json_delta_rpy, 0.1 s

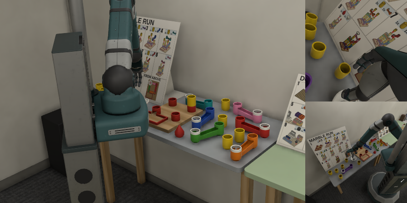R 167 567 109, -11 3 -99, 37 93 -1, 56, tips 15 11 125, 21 82 126, 4 82 125. Base. Camera -5 -1347 855, 12 91 -40, 99 -16 -6

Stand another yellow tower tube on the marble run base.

{"arm": {"position": {"x": -16.3, "y": 15.8, "z": -2.3}, "rotation": {"roll": 0.0, "pitch": 0.7, "yaw": 1.1}}}
